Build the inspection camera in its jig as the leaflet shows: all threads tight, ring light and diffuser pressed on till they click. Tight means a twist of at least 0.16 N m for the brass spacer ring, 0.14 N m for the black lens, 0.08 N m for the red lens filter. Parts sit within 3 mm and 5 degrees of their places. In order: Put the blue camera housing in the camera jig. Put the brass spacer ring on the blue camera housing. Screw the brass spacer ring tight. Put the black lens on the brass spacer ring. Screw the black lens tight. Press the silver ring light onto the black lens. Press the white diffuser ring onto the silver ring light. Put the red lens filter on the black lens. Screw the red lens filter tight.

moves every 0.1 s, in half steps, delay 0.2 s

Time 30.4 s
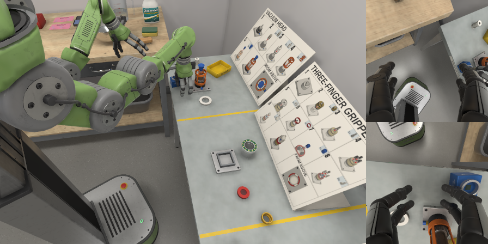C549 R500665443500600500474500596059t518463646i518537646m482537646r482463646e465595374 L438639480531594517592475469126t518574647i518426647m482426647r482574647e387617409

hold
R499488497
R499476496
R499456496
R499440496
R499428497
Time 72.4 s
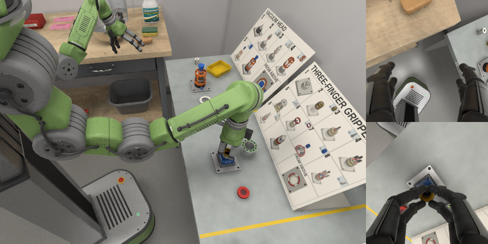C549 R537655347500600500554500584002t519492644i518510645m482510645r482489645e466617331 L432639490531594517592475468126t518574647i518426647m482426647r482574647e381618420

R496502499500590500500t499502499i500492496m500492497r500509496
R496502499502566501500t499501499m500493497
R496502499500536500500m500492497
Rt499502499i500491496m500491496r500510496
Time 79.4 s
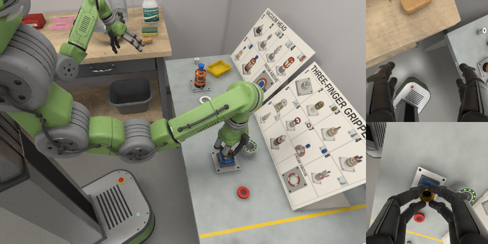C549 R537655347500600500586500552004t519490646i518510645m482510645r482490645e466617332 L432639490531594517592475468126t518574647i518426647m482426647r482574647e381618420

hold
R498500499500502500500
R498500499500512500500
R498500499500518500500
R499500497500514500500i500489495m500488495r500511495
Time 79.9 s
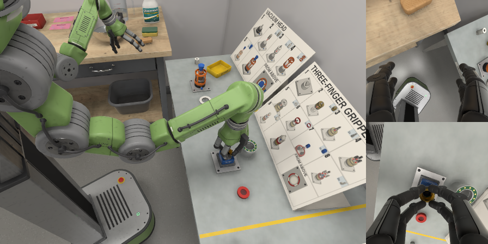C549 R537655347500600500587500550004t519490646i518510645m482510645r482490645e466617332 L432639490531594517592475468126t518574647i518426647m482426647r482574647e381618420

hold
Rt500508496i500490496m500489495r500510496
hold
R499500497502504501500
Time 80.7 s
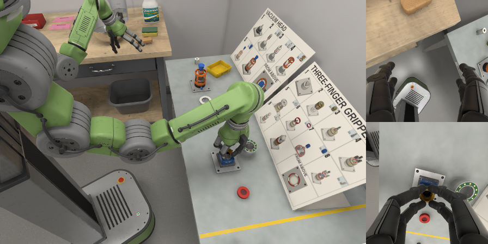C549 R537655347500600500592500540003t520491645i518510645m482510645r482490645e466618331 L432639490531594517592475468126t518574647i518426647m482426647r482574647e381618420

hold
Rt499507497i500490496m500489495r500510496
Rt499505498i500493497m500492497r500507497
R499500497500510500500i500494498m500493498r500506498
R499500497500520500500t499504499i500495498m500494498r500505498
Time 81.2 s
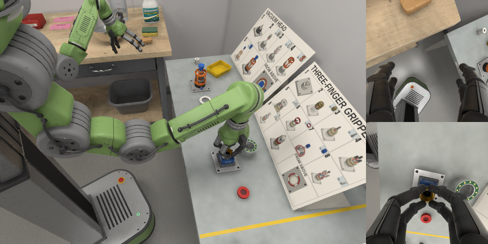C549 R537655347500600500593500538003t519491645i518510645m482510645r482490645e466618332 L432639490531594517592475468126t518574647i518426647m482426647r482574647e381618420

hold
Rt499504499i500496499m500494498r500504499
Rt499503499i500498500m500495499r500502500
Rt499502499i500499500m500497499r500501500
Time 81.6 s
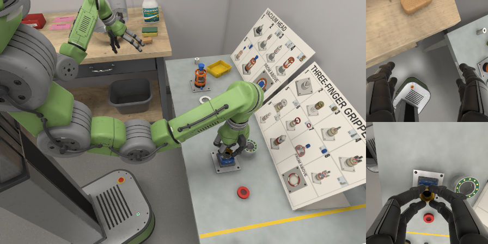C549 R537655347500600500595500530004t519490646i518510645m482511646r482490645e466618332 L432639490531594517592475468126t518574647i518426647m482426647r482574647e381618420

R498502499500504500500t499501499i500501500m500498499r500499500
R498502499500508500500i500501500m500499499
R499502497500512500500i500502501r500498501
Rt500503499i499500500m500496499r500501500
Rt500507498i500495498m500491497r500505498
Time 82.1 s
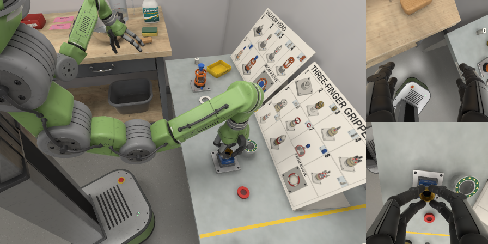C549 R537655347500600500596500528005t519489646i518511645m482512646r482490645e466618332 L432639490531594517592475468126t518574647i518426647m482426647r482574647e381618420

Rt500509497i500492497m500487496r500508497
Rm500489496
R499502497500504500500t499505498i500495498m500493497r500504498
R499502497500512500500t499503498i500498499m500495498r500502499e500498500
R499502497500518500500t499502499i500499500m500497499r500501500
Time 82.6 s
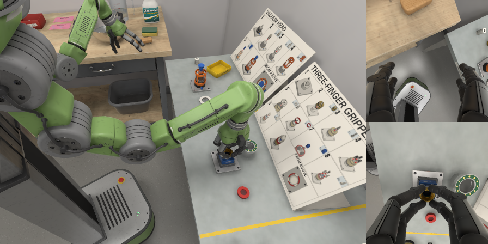C549 R537655347500600500597500525004t519490646i518511645m482511646r482490645e466618332 L432639490531594517592475468126t518574647i518426647m482426647r482574647e381618420

R499502497500514500500i500501500m500498499r500499500
Rt500504499i500499500m500495499r500501500
Rt500506498i500497499m500492497r500503499
Rt500507498i500496499m500491497r500504499
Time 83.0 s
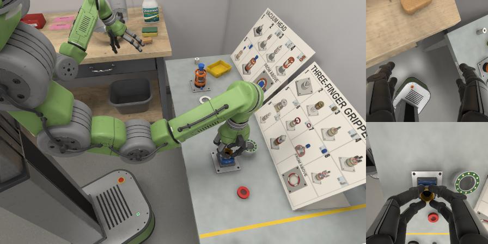C549 R537655347500600500598500517005t519489646i518510645m482512646r482490645e466618332 L432639490531594517592475468126t518574647i518426647m482426647r482574647e381618420

Rt500505498i500497499m500494498r500503499
R499502497500502500500t500501500i500499500m500498500r500501500
R499502497500496500500t500499500i500501500m500501500r500499500
R499502497500494500500t500498500i500502500m500502500r500498500
R499502497500492500500t500497500i500503500m500503500r500497500
R499502497500490500500t500497500i500503500m500503500r500497500
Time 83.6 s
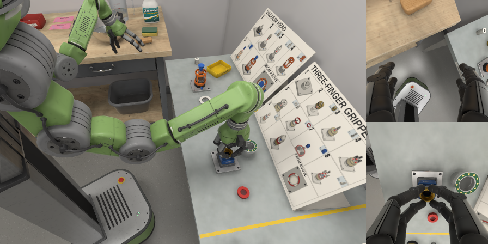C549 R537655347500600500598500520006t519489647i518511645m482512646r482490645e466618332 L432639490531594517592475468126t518574647i518426647m482426647r482574647e381618420

R499502497500490500500t499493500i500508501m500507500r500493501
Rt499492500i500511501m500507500r500489501
R496500499t499494500i500512502m500505501r500488502
R498498499i500509501r500493501
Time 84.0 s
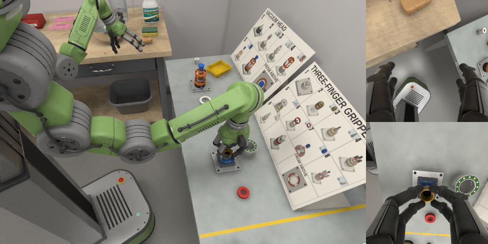C549 R537655347500600500596500527015t519483647i518514645m482517646r482486645e466618331 L432639490531594517592475468126t518574647i518426647m482426647r482574647e381618420

Ri500501501r500499501
Ri500498500
Rr500502500
R498496499t500498500i500499500m500501500r500499500
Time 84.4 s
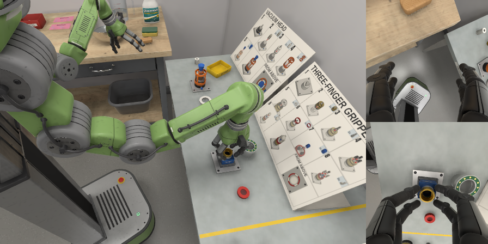C549 R537656347500600500596500527028t518479647i518523647m482521647r482478647e466618332 L432639490531594517592475468126t518574647i518426647m482426647r482574647e381618420

R498488499i500501500
R498478495501494496500
R500472475500468481500e475502487
R505470449499442466500e449518476
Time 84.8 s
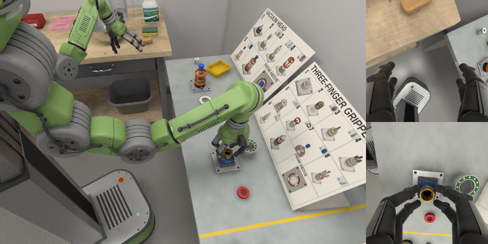C549 R537654347500600500596500528028t518478647i518522647m482522647r482478647e466617331 L432639490531594517592475468126t518574647i518426647m482426647r482574647e381618420

R506476428492422457500
R510482415480412453500
R512490409467408459500
R515492406457406466500
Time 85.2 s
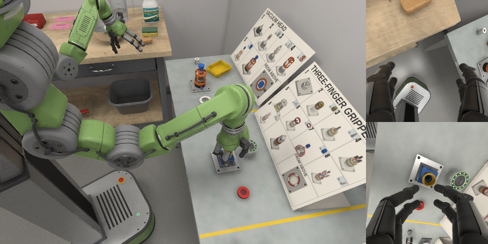C549 R539649338520598502578482560029t518477647i518523647m482522647r482477647e457621327 L432639490531594517592475468126t518574647i518426647m482426647r482574647e381618420

R516496404448406478500
R517496402441408486500
R517496402437410491500
R517498400436412497500
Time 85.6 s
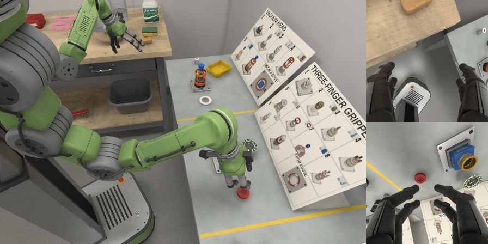C549 R543647319544590499517493598029t518477647i518523647m482522647r482477647e447625322 L432639490531594517592475468126t518574647i518426647m482426647r482574647e381618420

R517498400435412505500
R517498400436412514500
R518498398437410518500
R519498401437412518500
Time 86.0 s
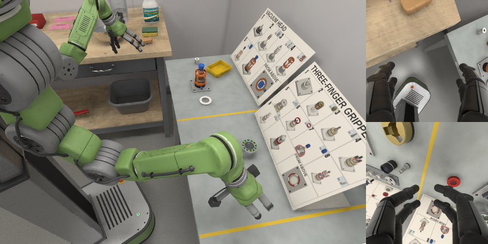C549 R548647298550586490455536582029t518477647i518523647m482522647r482477647e447624319 L432639490531594517592475468126t518574647i518426647m482426647r482574647e381618420

R519498403437414517500
R516498410440422513500
R509500431452442509500
R504500457468462506500
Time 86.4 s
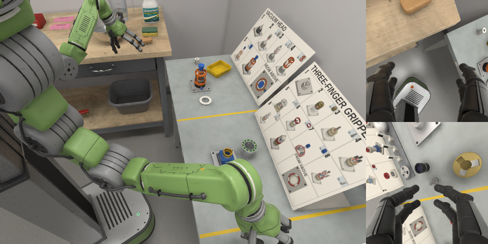C549 R552647277548586482416551516029t518477647i518523647m482522647r482477647e454620313 L432639490531594517592475468126t518574647i518426647m482426647r482574647e381618420

R503498480484482503500
R500498494494494500500
hold
hold
